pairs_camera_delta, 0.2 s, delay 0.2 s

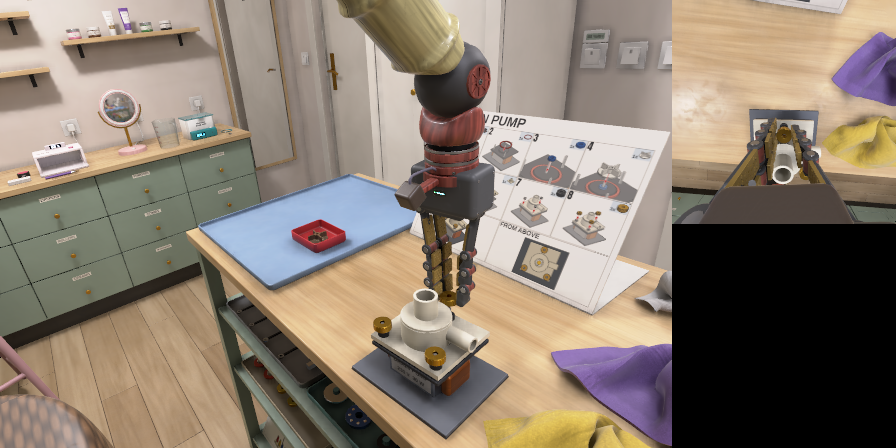R 161 88 603, 11 90 42, 69 23 -68, 22. Camera 466, -11 -90 -42

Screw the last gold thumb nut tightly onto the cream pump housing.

position x=+3 y=+13 z=+8 grip=-10
